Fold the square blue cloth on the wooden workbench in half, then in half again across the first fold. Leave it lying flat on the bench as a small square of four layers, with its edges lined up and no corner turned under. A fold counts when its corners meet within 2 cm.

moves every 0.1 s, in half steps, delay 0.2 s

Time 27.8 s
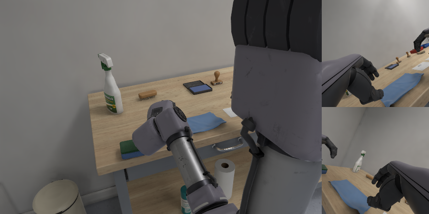C529 R566603436438576520445440558032t515523624i523571625m505570626r487570622l467572609e629592336 L504603409527576559505560420032t515477624i523429625m505429625r487430621l467428609e525592290

B500456540
B501451544
B501448548
B501444552
B501441554
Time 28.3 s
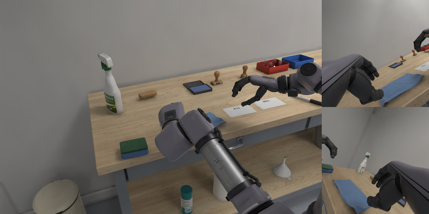C529 R568603442436576510436440548032t515523624i523571625m505570626r487570622l467572609e648592355 L512603405516576563519560422032t515477624i523429625m505429625r487430621l467428609e554592291

B501437557
B502435559
B502432562
B502432563
B502428567
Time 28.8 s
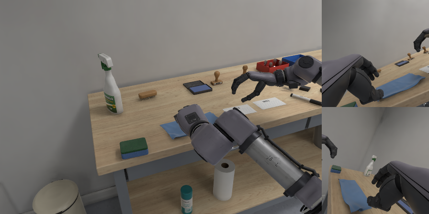C529 R570603449435576497428440535032t515523624i523571625m505570626r487570622l467572609e664592375 L522603402504576565533560427032t515477624i523429625m505429625r487430621l467428609e581592296

B502427567
B502426567
B503424570
B503425569
B502422571
